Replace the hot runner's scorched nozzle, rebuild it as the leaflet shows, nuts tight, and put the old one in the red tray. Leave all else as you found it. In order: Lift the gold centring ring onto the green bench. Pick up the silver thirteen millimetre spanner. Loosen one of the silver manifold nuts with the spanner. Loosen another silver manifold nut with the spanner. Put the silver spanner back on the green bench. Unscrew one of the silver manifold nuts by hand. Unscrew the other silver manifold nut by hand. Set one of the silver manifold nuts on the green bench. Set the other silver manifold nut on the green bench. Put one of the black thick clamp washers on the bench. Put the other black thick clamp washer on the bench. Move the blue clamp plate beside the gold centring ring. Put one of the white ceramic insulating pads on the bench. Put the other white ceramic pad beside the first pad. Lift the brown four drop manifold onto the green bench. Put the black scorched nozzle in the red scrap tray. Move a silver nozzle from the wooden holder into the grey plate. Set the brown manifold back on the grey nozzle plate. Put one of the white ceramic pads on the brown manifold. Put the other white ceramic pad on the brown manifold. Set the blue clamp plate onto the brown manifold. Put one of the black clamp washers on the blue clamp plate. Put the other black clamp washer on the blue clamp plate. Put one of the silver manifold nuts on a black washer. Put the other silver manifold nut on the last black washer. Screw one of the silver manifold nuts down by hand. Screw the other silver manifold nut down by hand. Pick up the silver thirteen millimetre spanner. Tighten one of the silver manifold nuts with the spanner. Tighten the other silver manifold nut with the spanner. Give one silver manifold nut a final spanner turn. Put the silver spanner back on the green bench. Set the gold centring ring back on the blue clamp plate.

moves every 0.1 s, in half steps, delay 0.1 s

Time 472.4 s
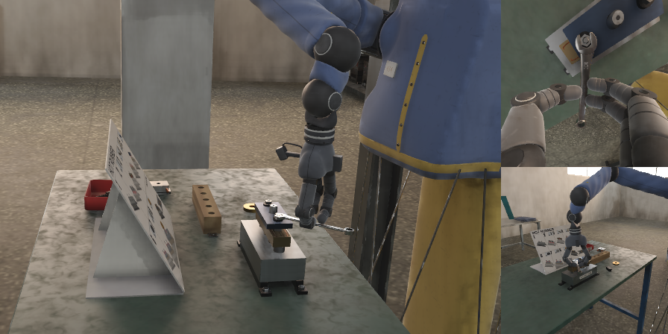C517 R542617546503600505545494589006t500485659i515513661m485512661e503492637

R489498478498536501500
R487498480500536500500
R486498481500536500500
R484498482498536501500e504500495
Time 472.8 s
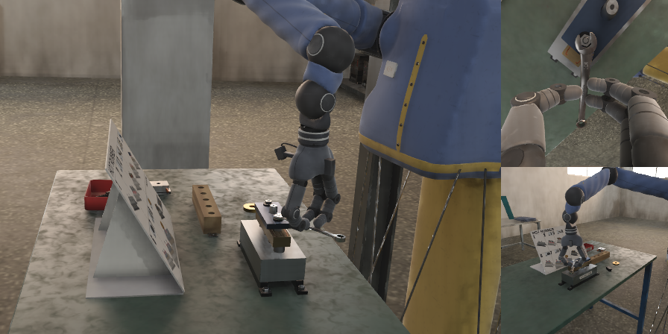C517 R539617541504600505568494573006t500485659i515513661m485512661e503496636

R482496483498536501500e509482496
R481496484498536501500e505494496
R480498487500536500500e496512501
R478498487500538500500e492516503
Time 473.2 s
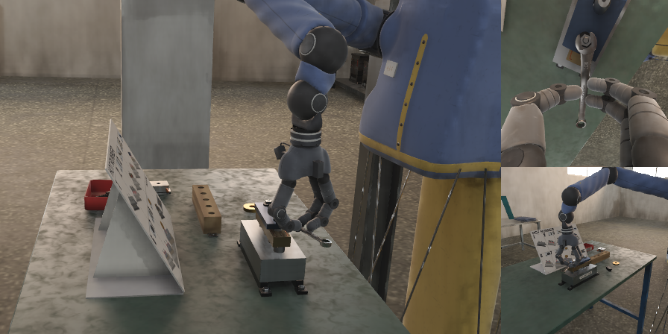C517 R535617538504600503585495552005t500485659i515513661m485512661e504496635

R476496488498538501500
R478496491498536501500
R477498492498536501500
R475498494500536500500e495506504
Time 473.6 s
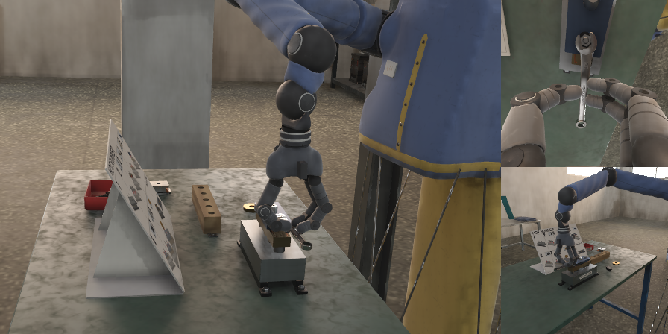C517 R531616536505600502595494529005t500485659i515513661m485512661e502499636

R475498497500538500500e501486504
R476496498498536501500e498492504
R474496499498536501500e489510508
R473496501498538501500e484518512
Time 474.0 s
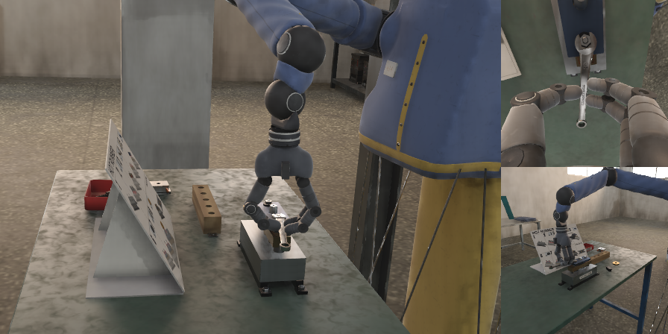C517 R525617535506600500600495498005t500485659i515513661m485512661e501498637

R472496503500538500500e486518511
R474498505500538500500e487512512
R475498507500536500500e492492513
R474496509498536501500e492486513
